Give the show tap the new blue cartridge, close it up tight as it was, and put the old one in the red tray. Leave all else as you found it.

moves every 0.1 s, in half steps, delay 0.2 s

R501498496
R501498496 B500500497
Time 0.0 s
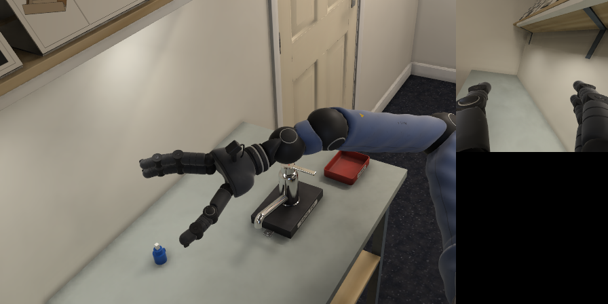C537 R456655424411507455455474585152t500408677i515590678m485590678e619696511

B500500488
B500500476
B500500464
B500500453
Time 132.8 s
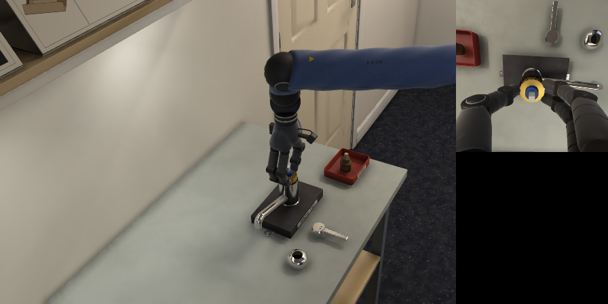C537 R518723519500600499436499423039t500467676i515528678m485528678e622631482

R497498498500594500500e498506503
R497498498502592501500e499504502
R497498498502592501500e496504502
R497498498500592500500e496504502
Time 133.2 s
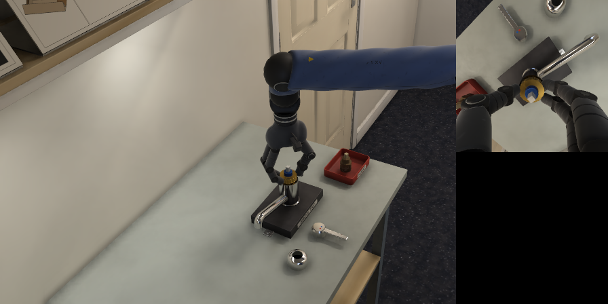C537 R518723519500600500401500484039t500467676i515528678m485528678e622631482

R498498499500592500500e496504502
R498498499500592500500e496504502
R498498499500592500500e496504502
R498498499500594500500e496502502
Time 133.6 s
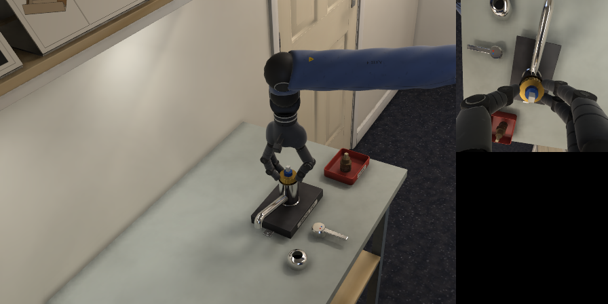C537 R518723519500600500415500552039t500466676i515528678m485528678e622631482

R500498497501586498500e496502502
R498498496501552498500
R497498498500518500500
hold
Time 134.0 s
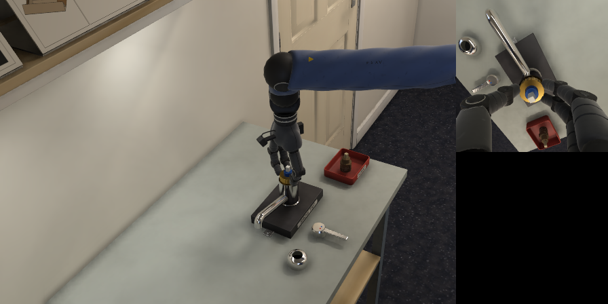C537 R518723519500600500467500594039t500467676i515528678m485528678e621631482

R500498497
R500496497500500500500
hold
hold
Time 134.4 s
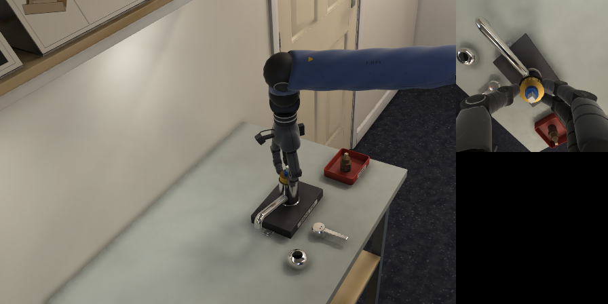C537 R518723519500600500476500597039t500467676i515527678m485528678e621632482

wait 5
Rt500523493i500484495m500483495
R500498497500494500500t500511497i500492498m500492498e497496498
R500498497500486500500t500499500i500500501m500500501e496486492
R498498496500478500500t500498500i500502500m500502500e492482490
R500498497500472500500t500497500i500502500m500503500
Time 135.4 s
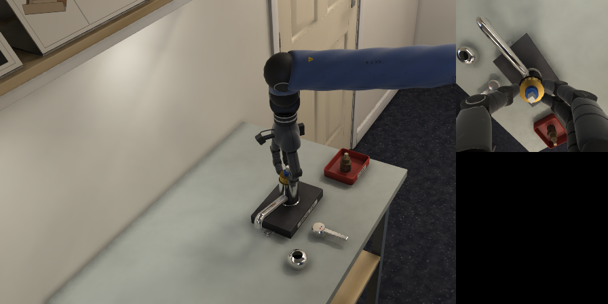C537 R518723519500600500472500596040t500466676i515528678m485528678e621631481

R500498497500452500500t500497499i500503499m500504499
R500498497500430500500t500495500i500508500m500508500
R500496497500416500500m500507500
R500496497500408500500t500499501
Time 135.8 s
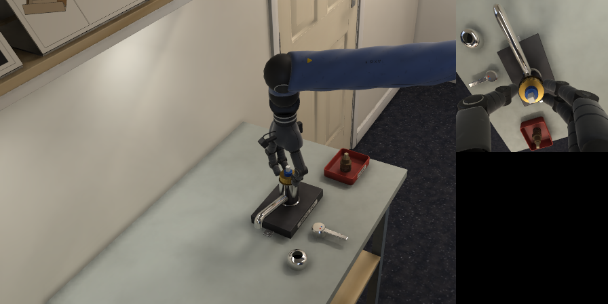C537 R518724519500600500444500583047t500462676i515531678m485532678e621627479

R500496497500404500500e495486489
R500496497500402500500
R500496497500404500500t500501500e493480485
R500496497500404500500
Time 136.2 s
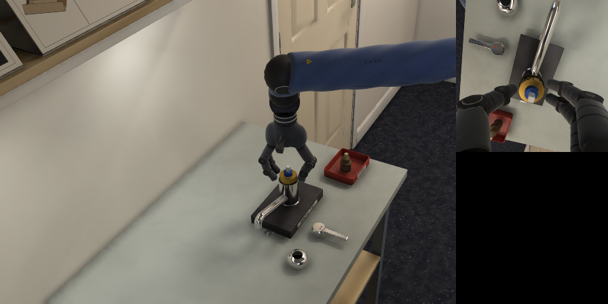C537 R518724519500600500404500527055t500460677i515537678m485538678e620624477

R501496496500404500500e493480485
R500496497500404500500
R500496497500404500500e490480483
R500498497500404500500
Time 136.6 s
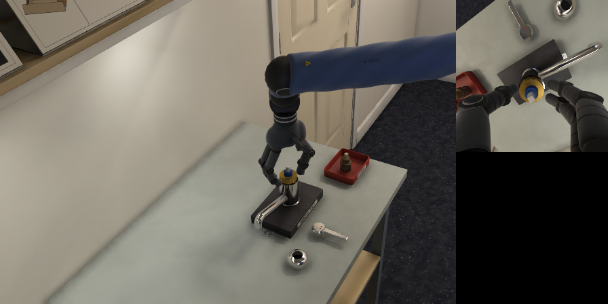C537 R518723519500600500411500455055t500461677i515538678m485538678e619619474

R501496498500404500500e489476480
R500496497500402500500
R500496497502400501500
R501496496499400502500e486476478
